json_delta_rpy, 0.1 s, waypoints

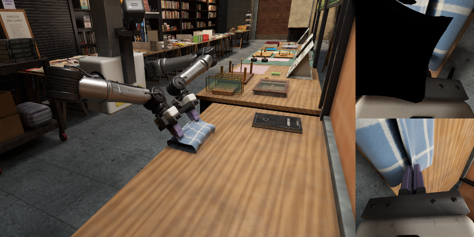R 516 -182 56, 63 4 -77, 77 5 63, 3. L 502 -17 58, 63 -11 -76, -77 -5 -63, 3. Camera 949 -854 472, -50 77 -40, 85 53 -3

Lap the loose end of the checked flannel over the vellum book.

{"right": {"position": {"x": 1.7, "y": 1.1, "z": 4.0}, "rotation": {"roll": -0.2, "pitch": 0.5, "yaw": -0.1}, "grip": 0.20}, "left": {"position": {"x": 1.7, "y": 1.1, "z": 2.0}, "rotation": {"roll": 0.0, "pitch": 0.4, "yaw": 0.2}, "grip": 0.19}}
